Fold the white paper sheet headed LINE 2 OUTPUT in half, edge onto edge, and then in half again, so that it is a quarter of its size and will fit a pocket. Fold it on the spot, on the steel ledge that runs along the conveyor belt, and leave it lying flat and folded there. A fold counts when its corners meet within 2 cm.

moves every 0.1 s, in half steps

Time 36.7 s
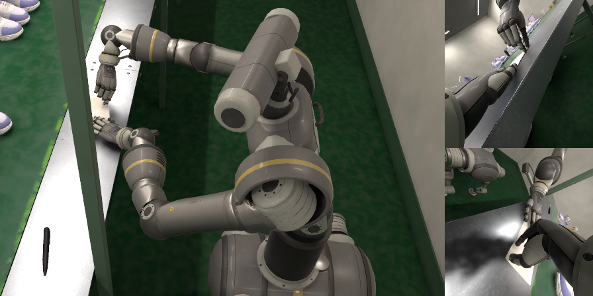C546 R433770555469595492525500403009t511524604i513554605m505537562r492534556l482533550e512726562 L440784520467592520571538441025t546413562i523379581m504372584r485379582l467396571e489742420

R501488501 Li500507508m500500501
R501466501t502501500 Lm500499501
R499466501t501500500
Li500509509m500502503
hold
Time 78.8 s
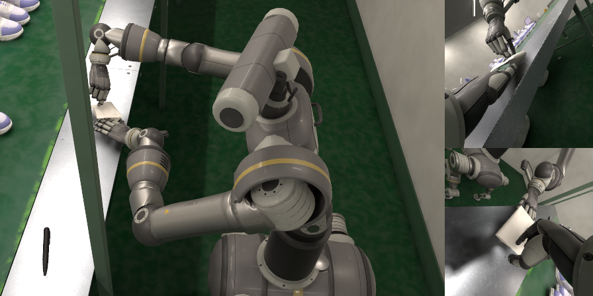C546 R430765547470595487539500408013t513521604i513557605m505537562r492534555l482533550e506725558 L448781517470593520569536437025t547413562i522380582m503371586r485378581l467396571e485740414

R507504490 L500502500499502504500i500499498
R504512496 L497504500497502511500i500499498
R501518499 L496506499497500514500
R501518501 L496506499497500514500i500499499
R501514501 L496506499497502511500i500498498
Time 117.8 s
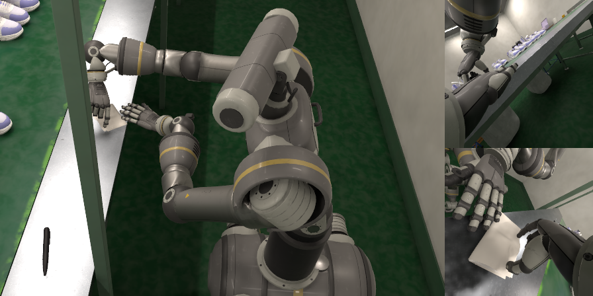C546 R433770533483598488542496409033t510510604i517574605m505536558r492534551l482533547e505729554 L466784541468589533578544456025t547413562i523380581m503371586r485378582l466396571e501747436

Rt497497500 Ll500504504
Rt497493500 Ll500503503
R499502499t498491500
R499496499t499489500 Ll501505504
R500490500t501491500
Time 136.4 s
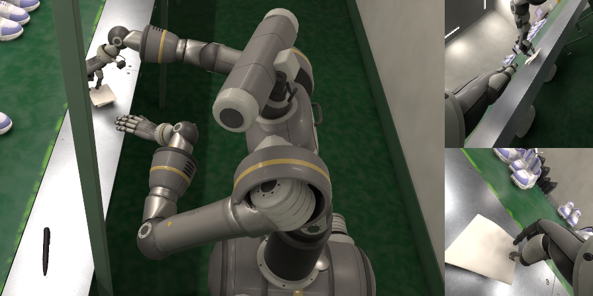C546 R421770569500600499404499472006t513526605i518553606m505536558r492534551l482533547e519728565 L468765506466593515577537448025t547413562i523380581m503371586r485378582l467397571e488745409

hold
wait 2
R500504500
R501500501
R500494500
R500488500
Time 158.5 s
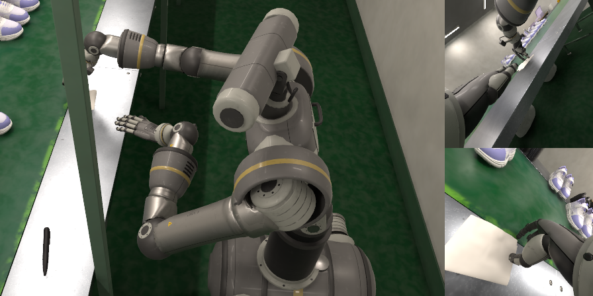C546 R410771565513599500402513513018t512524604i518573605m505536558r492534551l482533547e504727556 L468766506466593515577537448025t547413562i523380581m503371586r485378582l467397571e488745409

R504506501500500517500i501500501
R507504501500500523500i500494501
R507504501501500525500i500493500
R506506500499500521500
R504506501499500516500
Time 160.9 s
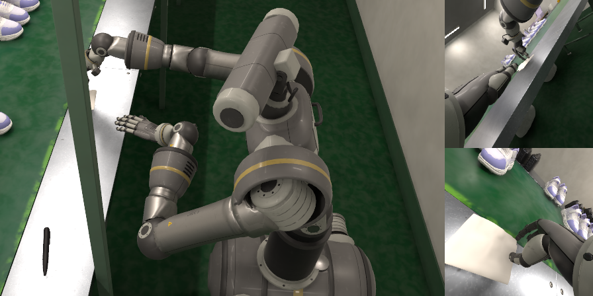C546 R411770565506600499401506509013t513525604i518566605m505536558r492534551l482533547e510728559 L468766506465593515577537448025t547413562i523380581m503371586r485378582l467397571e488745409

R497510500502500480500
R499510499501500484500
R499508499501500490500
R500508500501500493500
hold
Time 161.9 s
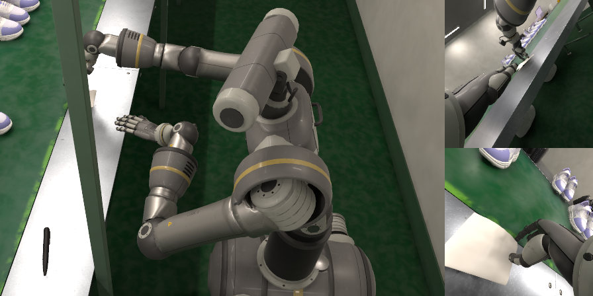C546 R410770565516599500402516509013t512524604i517563606m505536558r492534551l482533547e503726555 L468766506466593515577537448025t547413562i523380581m503371586r485378582l467397571e488745409

hold
hold
hold
hold
Ri500493500
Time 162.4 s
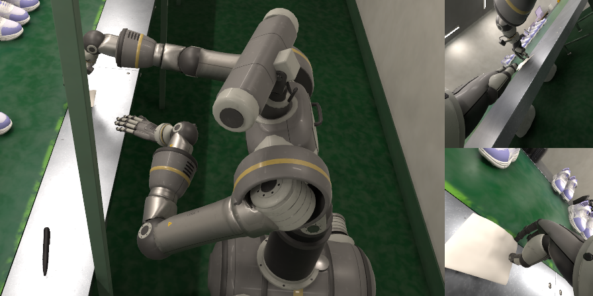C546 R410770565516599500402516509012t512524604i518561606m505536558r492534551l482533547e503726555 L467766506466593515577537448025t547413562i523380581m503371586r485378582l467397571e488745409

hold
hold
Ri500494499
R506510500
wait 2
Ri500500501
Ri501504501
Ri501508501
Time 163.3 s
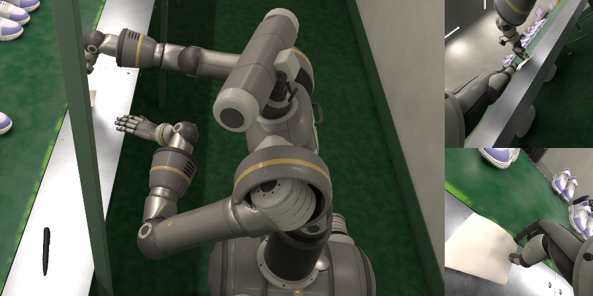C546 R410770565516599500402516509013t512524605i519561608m505536558r492534551l482533547e503726555 L468766506466593515577537448025t547413562i523380581m503371586r485378582l467397571e488745409

Ri501510499
Ri500507499
hold
Ri499508499
Ri499510500
hold
Ri500505501
Ri501501501
Ri501498501
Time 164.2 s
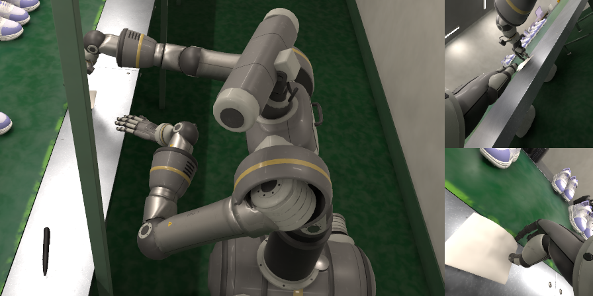C546 R410770565516599500402516509014t512523605i518564606m505536558r492534551l482533547e504726556 L468766506466593515577537448025t547413562i523380581m503371586r485378582l467397571e488745409

R501510501500500500500i502496501
R504508501499500507500i501496501
R507508501499500516500i501497501
R508506500499500521500i500500501
R508504500499500524500i499502500
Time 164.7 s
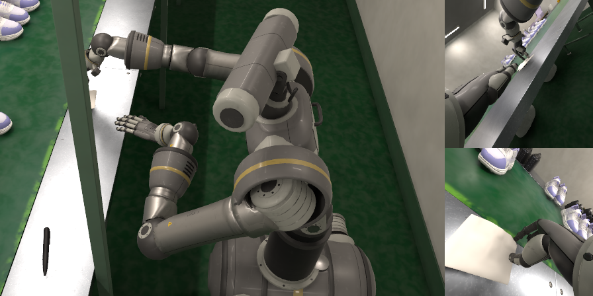C546 R411770565502600500400502509013t512524604i520563608m505536558r492534551l482533547e510729559 L468766506466593515577537448025t547413562i523380581m503371586r485378582l467397571e488745409

R506506500498500523500i498504499
R506506500499500518500i499505499
R504506499500500511500i499504499
Ri500501499
hold
Ri500499499
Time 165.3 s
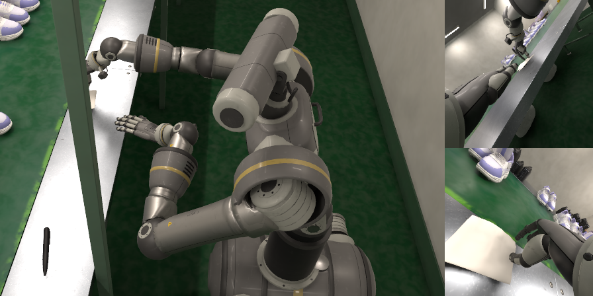C546 R411770565490600500401490509014t512525604i518567606m505536558r492534551l482533547e516731562 L468766506466593515577537448025t547413562i523380581m503371586r485378582l467397571e488745409

R501508501
R503506503
R509506505
R516506510
R523506514
R530506518
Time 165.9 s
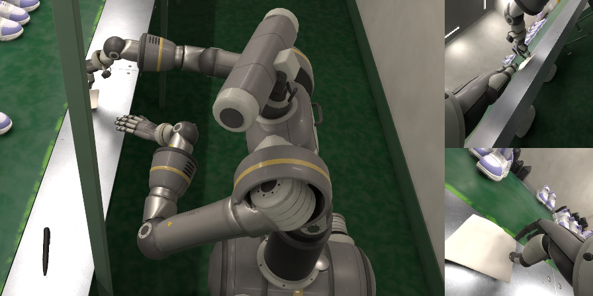C546 R414770567490600500401490509013t513526604i518566606m505536558r492534551l482533547e520731564 L468766506466593515577537448025t547413562i523380581m503371586r485378582l467397571e488745409

R534506522e534486525
R536506523
R534506522
R530506518
R524506515
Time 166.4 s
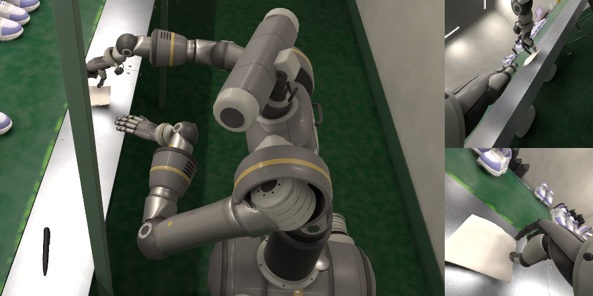C546 R423770572490600500401490509012t513526604i518566606m505536558r492534551l482533547e528727569 L468766506466593515577537448025t547413562i523380581m503371586r485378582l467397571e488745409

R517506511
R509506505
R506506503
hold
hold
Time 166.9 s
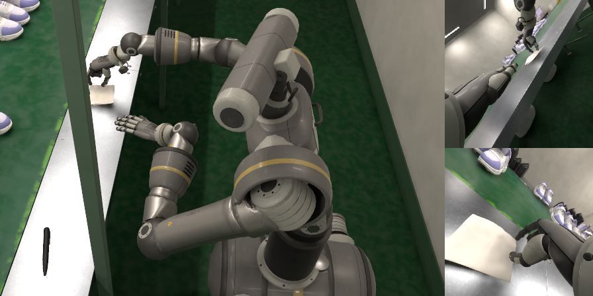C546 R425770573490600500401490509012t513526604i518566606m505536558r492534551l482533547e531726571 L468766506466593515577537448025t547413562i523380581m503371586r485378582l467397571e488745409

hold
R500500500
R500496500
R500490500
R501484501
R500480500
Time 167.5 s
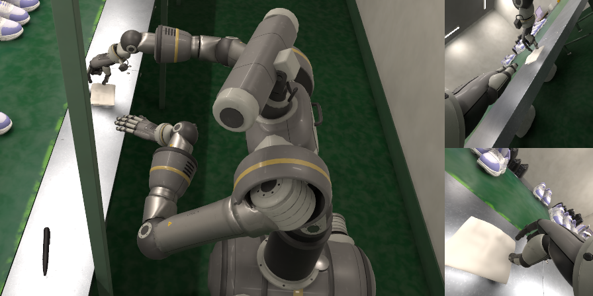C546 R426767574491600500401491509015t513524604i518566606m505536558r492534551l482533547e531725571 L467766506466593515577537448025t547413562i523380581m503371586r485378582l467397571e488745409

R500474500
R500462500
R500452500
R500444500
R500444500
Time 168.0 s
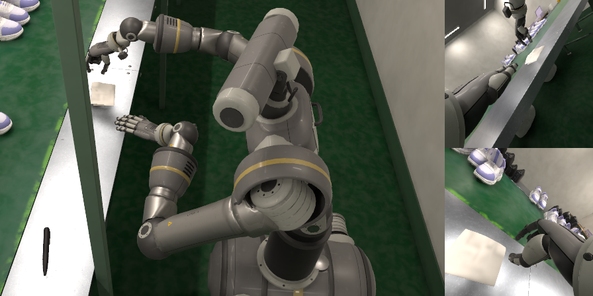C546 R425755573490600500401491509015t513524605i518566606m505536558r492534551l482533547e531721573 L467766506466593515577537448025t547413562i523380581m503371586r485378582l467397571e488745409

R499464501
hold
hold
hold
hold
R516480498t500489500i496499500m500500505r500500504l500500503
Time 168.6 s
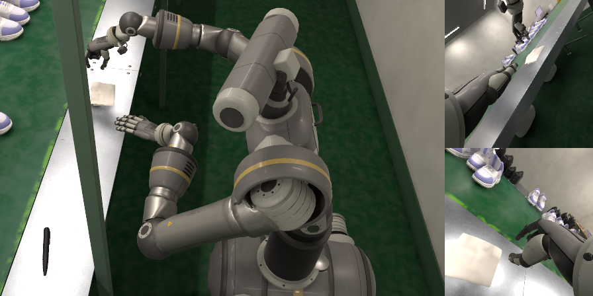C546 R425752574491600500401491509015t513524605i518566606m505536558r492534551l482533547e530719574 L467766506466593515577537448025t547413562i523380581m503371586r485378582l467397571e488745409

R531462499t500486500i495503500
R554454502t500484500i496506500 L501500499499500501500
R571458501t500486500i498510500 L500500500
R568470501t500488500i499511500e567392534
R555482497t500491500i499508500e549358522
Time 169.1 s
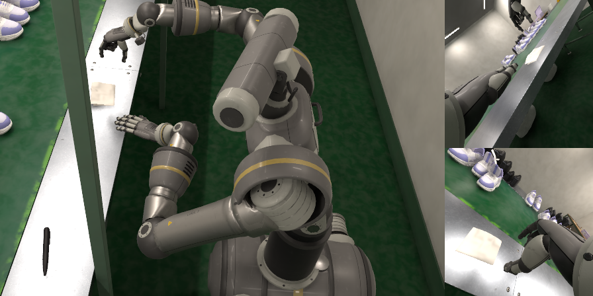C546 R440741574490600500401490509040t512503605i513576606m505536562r492534555l482533550e545701581 L467766506465593515577537448025t547413562i523380581m503371586r485378582l467397571e488745409

R545488493e530336506
R548486499e521352490
R548492499e521394484
R535494504e518436487 L500502500
R518498501
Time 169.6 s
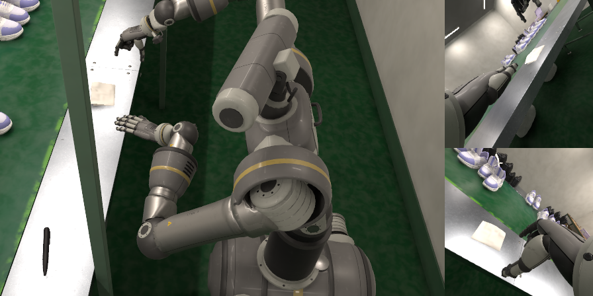C546 R452738573490600500401490509048t513498605i512580606m505536562r492534555l482533550e552668580 L467766506465593515577537448025t547413562i523380581m503371586r485378582l467397571e488745409

hold
R500502500
hold
hold
hold
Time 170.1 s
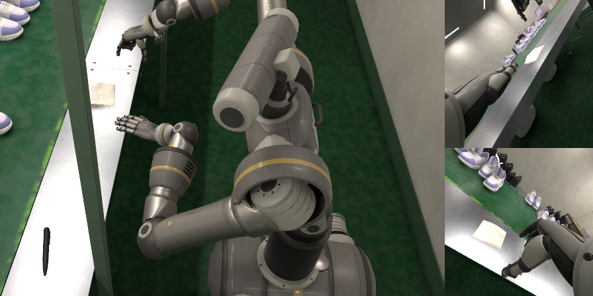C546 R453738573491600500401491509047t513498605i512580606m505536562r492534555l482533550e552667580 L468766506465593514577537448025t547413562i523380581m503371586r485378582l467397571e488744409

hold
hold
hold
hold
hold
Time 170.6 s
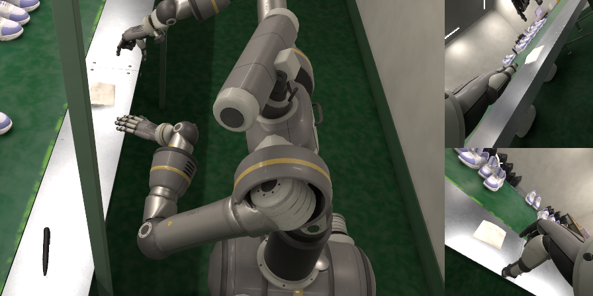C546 R453738573491600500401491509047t513498605i512580606m505536562r492534555l482533550e552667580 L468766506465593514577537448025t547413562i523380581m503371586r485378582l467397571e488744409

hold
hold
hold
hold
hold
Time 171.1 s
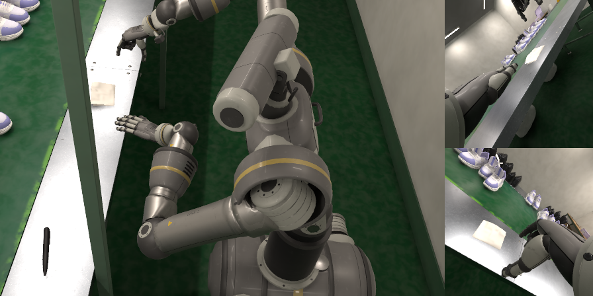C546 R453738573491600500401491509047t513498605i512580606m505536562r492534555l482533550e552667580 L468766506465593514577537448025t547413562i523380581m503371586r485378582l467397571e488744409

done
